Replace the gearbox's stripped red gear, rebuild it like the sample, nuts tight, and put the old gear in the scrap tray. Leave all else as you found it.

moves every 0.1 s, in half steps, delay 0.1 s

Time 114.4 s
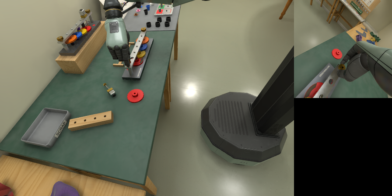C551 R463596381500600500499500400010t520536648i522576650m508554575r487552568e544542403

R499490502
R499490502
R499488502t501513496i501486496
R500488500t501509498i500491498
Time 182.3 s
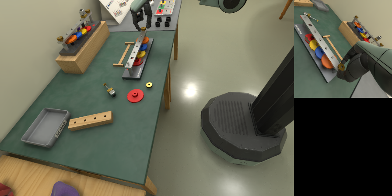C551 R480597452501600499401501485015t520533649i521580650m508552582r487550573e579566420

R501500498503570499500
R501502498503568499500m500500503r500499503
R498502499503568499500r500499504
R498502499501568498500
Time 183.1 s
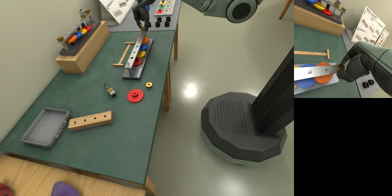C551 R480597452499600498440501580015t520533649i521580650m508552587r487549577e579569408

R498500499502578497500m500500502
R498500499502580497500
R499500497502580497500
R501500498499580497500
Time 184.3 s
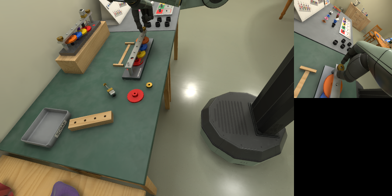C551 R480597451499600500546501589015t520532649i521580650m508552589r487549580e553551407

hold
Rt499500500i501494500
R500500500t500505498i501494498r500500499
Rt501511497i502489496m500500497r500500496
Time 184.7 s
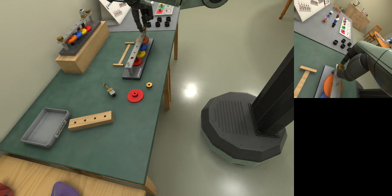C551 R480597451500600500546501589012t520533649i521577651m508552589r487549580e553551407

R498500499500498500500t501517496i502485495m500500496
R498498499500472500500t501516496r500500496
R500498500500440500500m500500496r500500497
R502498501500426500500i502485495m500500496r500500497
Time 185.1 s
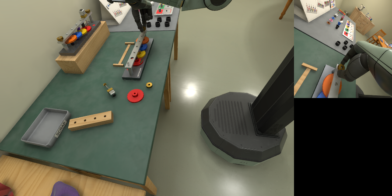C551 R480597451500600499532501595010t519535648i521576650m508552586r487549575e555553407

R502498501500422500500m500500496r500500497
R502498501501422503500m500500496r500501497
R502498501501424503500
R501500498499426502500t502515496m500500496r500501497
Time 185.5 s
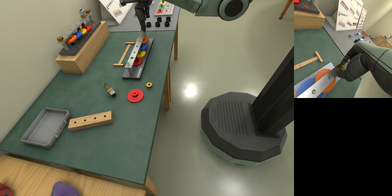C551 R480597452501600499473501596010t520535649i521576650m508552581r487549571e570564406

R500500500499426502500
R500500500499428502500m500501497r500501497
R500500500499430502500
R500500500497432501500
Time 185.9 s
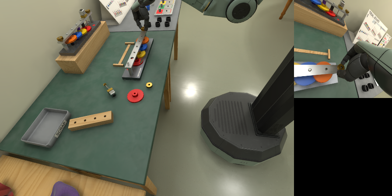C551 R480597452501600500425501566010t520535648i521576650m508553577r487551568e580569408

R502500501497432501500
R500500500497432501500
R501500498497432501500
R503500499497430501500
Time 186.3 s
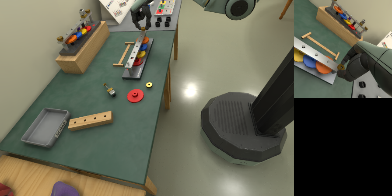C551 R480597452501600500402501520010t520535648i521576650m508553576r487551568e582569414

R502500501497428501500
R502500501497426501500
R502500501498424499500
R502500501497424498500
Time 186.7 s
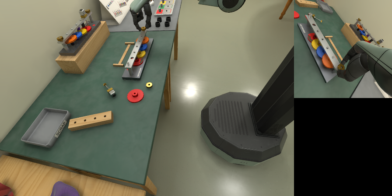C551 R479597452501600501407501464010t520536648i521576650m508553576r487551568e577564422

R502500501497424498500
R502500501498424499500
R502500501498426499500
R502500501497432498500
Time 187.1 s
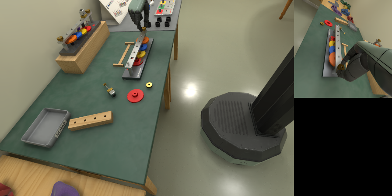C551 R479597452500600501442501418010t520536648i521576650m508553576r487551568e566553432

R502500501498440496500
R502500501499446497500
R500500500501450498500
R500500500501464498500
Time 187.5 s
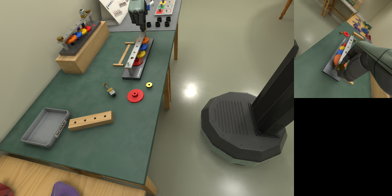C551 R479597452501600500484500401010t520536648i521576650m508553576r487551568e553538438

hold
R502500501500498500500
hold
hold
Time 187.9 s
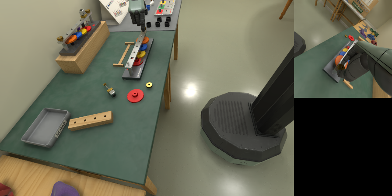C551 R479597452501600501496501400010t519536648i521576650m508553576r487551568e549532439

R500498500
hold
R502496501
hold
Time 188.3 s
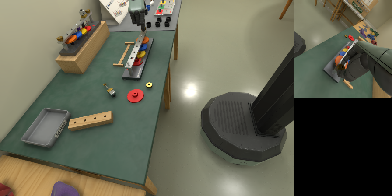C551 R479597452501600501496501400010t519536648i521576650m508553576r487551568e549532439

R500496500
R500494500
hold
hold
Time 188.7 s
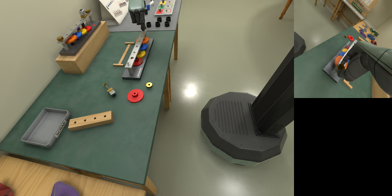C551 R479595452501600501496501400010t519536648i521576650m508553576r487551568e549532439

hold
R501498498t502511497i502488497m500501499r500501500
R501494498t502510497i502489497
R501492498t501509498i501490498
